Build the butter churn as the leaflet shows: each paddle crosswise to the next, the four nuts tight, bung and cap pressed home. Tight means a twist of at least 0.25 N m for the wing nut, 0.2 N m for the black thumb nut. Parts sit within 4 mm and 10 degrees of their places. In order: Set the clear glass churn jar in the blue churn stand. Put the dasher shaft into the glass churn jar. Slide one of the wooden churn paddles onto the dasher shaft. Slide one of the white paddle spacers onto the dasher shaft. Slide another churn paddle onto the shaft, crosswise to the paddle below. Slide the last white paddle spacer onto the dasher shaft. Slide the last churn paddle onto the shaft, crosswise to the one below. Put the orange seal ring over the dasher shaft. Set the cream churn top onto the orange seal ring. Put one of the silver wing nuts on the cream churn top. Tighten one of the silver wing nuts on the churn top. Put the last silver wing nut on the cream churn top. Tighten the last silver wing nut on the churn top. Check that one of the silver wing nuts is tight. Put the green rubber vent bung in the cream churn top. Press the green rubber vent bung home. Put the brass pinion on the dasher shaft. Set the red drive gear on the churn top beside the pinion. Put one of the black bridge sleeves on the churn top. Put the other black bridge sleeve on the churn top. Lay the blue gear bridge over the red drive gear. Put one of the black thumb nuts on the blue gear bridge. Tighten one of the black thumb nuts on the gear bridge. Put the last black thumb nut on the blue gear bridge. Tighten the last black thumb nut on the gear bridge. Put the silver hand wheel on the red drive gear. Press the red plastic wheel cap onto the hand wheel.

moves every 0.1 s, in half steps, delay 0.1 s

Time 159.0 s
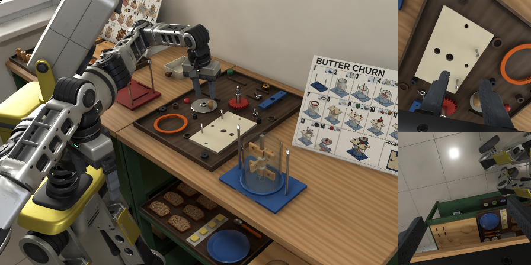C535 R437660437500600500429500570110e404633380 L488699584505600508409501541033e434662627

L447536551492486505500e399500502
L459538543494490504500
L467540533497492503500
L473540522497494501500
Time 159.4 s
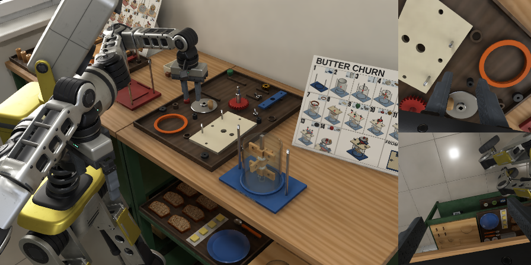C535 R437660437500600500429500570110e404633380 L479707594501600503406500533033e415662627

L478540513497496501503
L484542509497496501500
L486544510497496501495
L486540510e477506494
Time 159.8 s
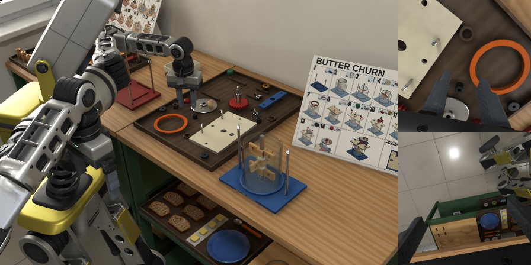C535 R437660437500600500429500570110e404633380 L474717596500600501405500530030e408662625

L484536509498498499500
L487528506498498499500
L490520503
L496510501500498500500
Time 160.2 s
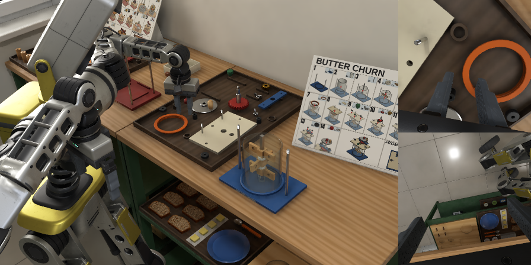C535 R437660437500600500429500570110e404633380 L472723598500600500404500529031e404663624

hold
hold
L499508502500500500503
L499518502500500500496
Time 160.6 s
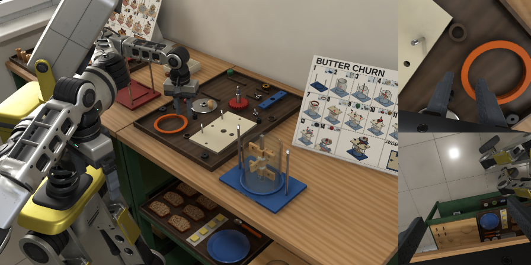C535 R437660437500600500429500570110e404633380 L471725598501600500404501528034e404663624

L499528502
L497534501
L497530501e503506499
L501522503
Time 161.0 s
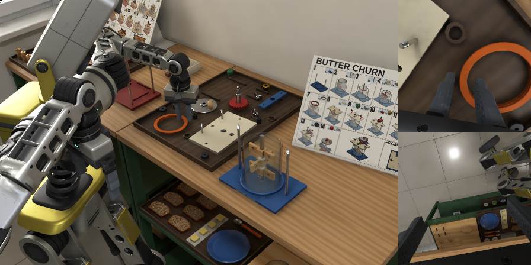C535 R437660437500600500429500570110e404633380 L471731598500600500404500528027e405663624

L501512503
L500504500
hold
hold
hold
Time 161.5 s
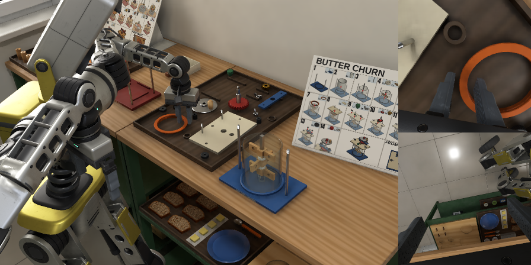C535 R437660437500600500429500570110e404633380 L471733598501600500404500528027e405663624

L501504498
L501508498
L500508500
L500508500
L500510500
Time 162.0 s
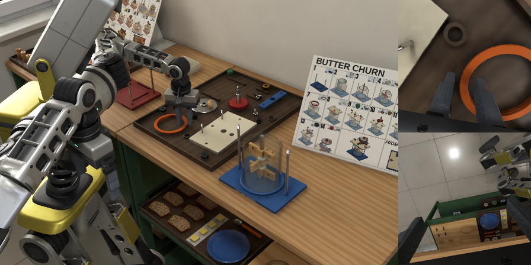C535 R437660437500600500429500570110e404633380 L471734598501600500404501528027e406663624

L499510502
L501508503
L500508500
L500508500
